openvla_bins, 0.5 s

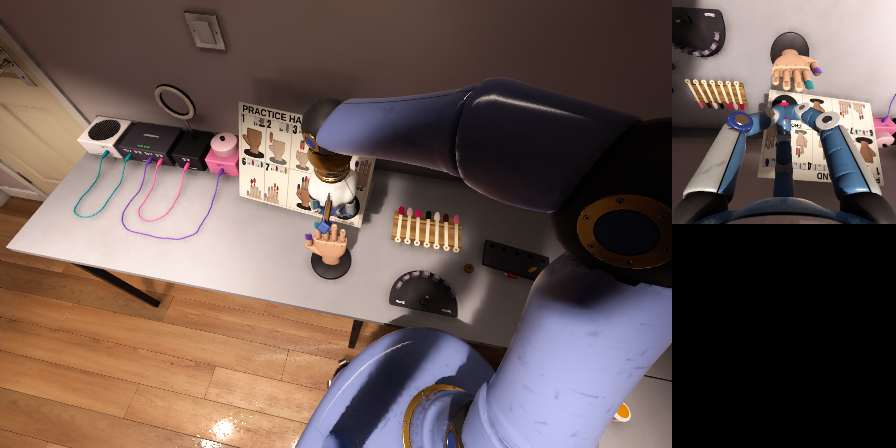R -2 -31 637, 3 40 92, -78 -56 27, 0, tips 0 -6 146, 7 4 146, -7 4 146. Base. Head 33 59. Camera 825, 0 -51 -86

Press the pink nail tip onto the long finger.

109 134 139 129 127 127 2 128 128 128 128 128 128 128 128 128 128 128 128 128 128
